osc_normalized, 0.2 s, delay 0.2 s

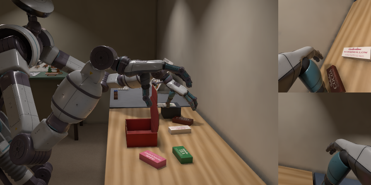R 706 -597 343, 55 -6 -84, 78 -33 53, 119, tips 21 -21 147, 30 138 149, 6 138 150. L 925 15 106, 18 19 -96, -84 55 -5, 119, tips 21 22 147, 30 -138 149, 6 -138 150. Base. Camera 499 -1501 566, 11 97 -23, 99 -12 0

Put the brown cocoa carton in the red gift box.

[0.025, 0.049, -0.066, -0.094, 0.062, 0.191, -1.00, 0.000, 0.000, 0.000, 0.000, 0.000, 0.000, 0.000, 0.000, 0.000, 0.006, 0.000, -0.009, 0.018, 0.004, -0.011, -1.00, 0.000, 0.000, 0.000, 0.000, 0.000, 0.000, 0.000, 0.000, 0.000, 0.000, 0.000, 0.000]
